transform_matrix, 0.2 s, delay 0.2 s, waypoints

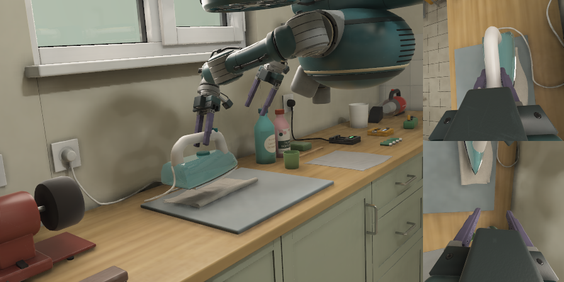R 394 -78 244, 41 22 -89, 91 -5 41, 60. L 387 201 180, -18 48 -86, 98 0 -20, 29. Camera -542 1127 433, 68 -71 -19, -73 -68 -8
right matrix: -0.051 0.913 0.406 0.394 0.974 -0.045 0.223 -0.078 0.222 0.406 -0.886 0.244; gripper: 0.060
left matrix: 0.099 0.979 -0.176 0.387 0.878 -0.003 0.479 0.201 0.469 -0.201 -0.860 0.180; gripper: 0.029

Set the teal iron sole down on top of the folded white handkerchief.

right matrix: -0.059 0.910 0.411 0.394 0.973 -0.040 0.228 -0.078 0.223 0.413 -0.883 0.244
left matrix: 0.101 0.980 -0.169 0.385 0.877 -0.007 0.480 0.190 0.469 -0.197 -0.861 0.166; gripper: 0.000
